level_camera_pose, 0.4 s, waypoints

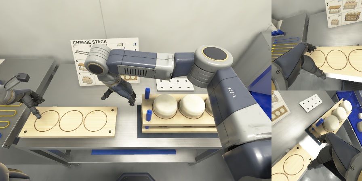R -79 471 328, -37 93 -4, 91 37 21, 96, tips 15 -12 123, 21 106 124, 4 106 125, -13 107 121, -28 105 102. L -426 506 302, 29 95 -15, 44 -27 -85, 96, tips 15 12 123, 21 -106 124, 4 -106 126, -12 -107 122, -28 -105 102. Base. Head 0 52. Camera 706, 0 78 62, 100 0 0
R480618332463593496591537521096t500500500i500500500m500500500r500500500l500500500 L393627325529595485544473415096t500500500i500500500m500500500r500500500l500500500 B500500500 E500500

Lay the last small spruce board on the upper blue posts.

R466638331460592500592540501096t500500501l500501499 L380633327535593489575465444096i500501501r500499499 E501500
